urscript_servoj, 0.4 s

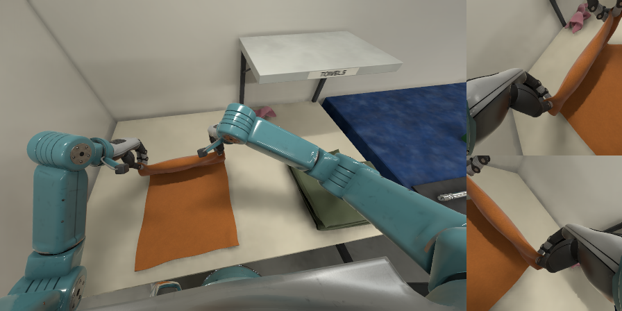R joints 56 15 -59 105 24 -90 49, 503 -10 126, -1 0 -100, 96 28 -1, 0, tips 16 40 123, 21 56 125, 4 54 124. L joints 24 20 -6 123 23 -98 7, 482 237 125, 0 0 -100, -98 21 0, 0, tips 16 -40 123, 22 -56 125, 4 -55 124. Torso joints 311. Base. Head -8 52. Camera 146 -9 559, 61 -9 -79, -14 -99 0
servoj([0.9799, 0.2616, -1.0287, 1.8368, 0.4194, -1.5779, 0.8465]) # right
rq_move(254) # right
set_thumb([0.016, 0.040, 0.123]) # right
set_index([0.021, 0.056, 0.125]) # right
set_middle([0.004, 0.054, 0.124]) # right
servoj([0.4118, 0.3447, -0.1019, 2.1437, 0.4098, -1.7034, 0.1193]) # left
rq_move(254) # left
set_thumb([0.016, -0.040, 0.123]) # left
set_index([0.022, -0.056, 0.125]) # left
set_middle([0.004, -0.055, 0.124]) # left
set_torso([0.311])
set_base([0.000, 0.000, 0.0000])
set_head([-0.1382, 0.9087])

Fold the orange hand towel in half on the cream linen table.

servoj([0.9815, 0.2579, -1.0291, 1.8240, 0.4199, -1.5707, 0.8425]) # right
rq_move(255) # right
set_thumb([0.017, 0.053, 0.118]) # right
set_index([0.020, 0.045, 0.121]) # right
set_middle([0.004, 0.051, 0.123]) # right
servoj([0.4155, 0.3449, -0.1004, 2.1316, 0.4138, -1.7008, 0.1162]) # left
rq_move(255) # left
set_thumb([0.017, -0.053, 0.118]) # left
set_index([0.021, -0.047, 0.121]) # left
set_middle([0.004, -0.052, 0.123]) # left
set_base([-0.070, -0.020, 0.0034])
